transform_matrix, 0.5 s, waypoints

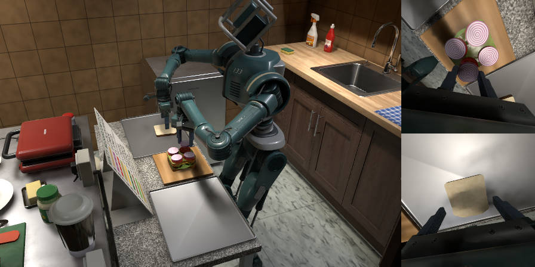R 411 -183 64, 0 0 -100, 2 -100 0, 110. L 363 102 106, 0 0 -100, 77 -64 0, 45. Base. Camera 601 1332 915, -21 -83 -52, -97 24 0
right matrix: 1.000 0.021 0.000 0.411 0.021 -1.000 0.001 -0.183 0.000 -0.001 -1.000 0.064; gripper: 0.110
left matrix: 0.637 0.771 0.002 0.363 0.771 -0.637 0.002 0.102 0.003 0.001 -1.000 0.106; gripper: 0.045
base: 0.000 0.000 0.000

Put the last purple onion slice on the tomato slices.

right matrix: 1.000 0.021 0.000 0.411 0.021 -1.000 0.002 -0.183 0.000 -0.002 -1.000 0.064
left matrix: 0.636 0.772 0.003 0.363 0.772 -0.636 0.001 0.102 0.003 0.001 -1.000 0.103
